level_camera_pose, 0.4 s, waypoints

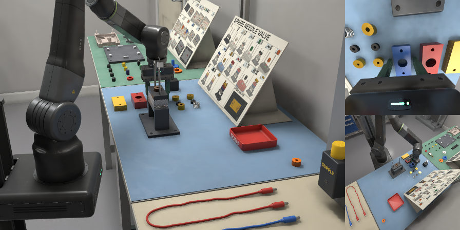R -60 581 1441, 0 100 0, -97 0 -24, 56. Base. Camera 598, -1 41 91, 100 1 0
R485645610500600500403500476056 B500500500

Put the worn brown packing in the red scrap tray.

R485643610500600500403500476056
